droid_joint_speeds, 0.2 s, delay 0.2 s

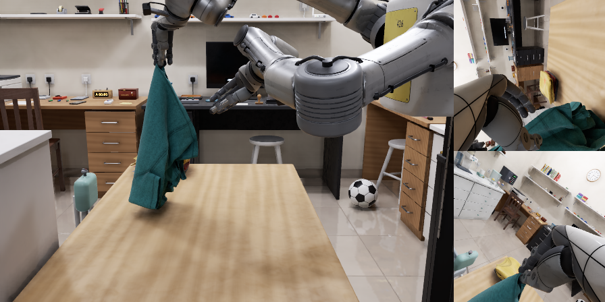R joints 115 22 -106 79 85 -105 135, 730 -57 1176, 13 -28 -95, 40 -86 31, 0, tips 17 44 135, 26 55 136, 6 51 135, -11 51 132. L joints 56 49 -49 122 -132 49 147, 575 6 1057, 81 -12 -58, 15 99 0, 36, tips 14 -25 134, 25 -77 135, 7 -77 135, -11 -77 131. Torso joints 755. Base. Camera 528 1154 1222, 2 -97 -24, -100 -2 0

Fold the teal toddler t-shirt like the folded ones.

[0.00, 0.00, 0.00, 0.00, 0.00, 0.00, 0.01, 1.00, 0.000, 0.000, 0.000, 0.000, 0.000, 0.000, 0.000, 0.000, 0.000, 0.000, 0.000, 0.000, -0.16, -0.77, 0.28, -0.19, -0.65, 0.85, 0.23, 0.65, 0.000, 0.000, 0.000, 0.000, 0.000, 0.000, 0.000, 0.000, 0.000, 0.000, 0.000, 0.000, 0.001, 0.000, 0.000, 0.00]
